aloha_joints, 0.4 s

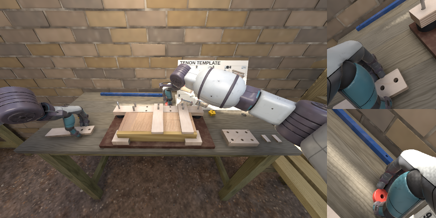R joints 117 23 -80 88 58 -67 42, 869 78 21, 0 0 -100, 90 43 0, 29, tips 22 34 152, 30 83 154, 6 85 154. L joints 96 98 -66 132 58 -60 59, 572 475 22, 0 0 -100, -97 -24 0, 44, tips 22 -24 153, 30 -89 155, 6 -89 155. Torso joints 282. Camera 263 13 425, 79 12 -60, 15 -99 0
[1.681, 1.714, -1.157, 2.308, 1.011, -1.056, 1.027, 0.37, 0.022, -0.024, 0.153, 0.030, -0.089, 0.155, 0.006, -0.089, 0.155, 2.039, 0.409, -1.395, 1.540, 1.005, -1.175, 0.729, 0.25, 0.022, 0.034, 0.152, 0.030, 0.083, 0.154, 0.006, 0.085, 0.154, 0.282]

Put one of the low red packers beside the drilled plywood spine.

[1.705, 1.716, -1.101, 2.314, 1.071, -1.122, 1.018, 0.25, 0.023, -0.045, 0.149, 0.029, -0.075, 0.152, 0.006, -0.081, 0.152, 2.057, 0.407, -1.379, 1.541, 1.024, -1.197, 0.720, 0.12, 0.023, 0.048, 0.149, 0.030, 0.074, 0.152, 0.006, 0.079, 0.153, 0.282]
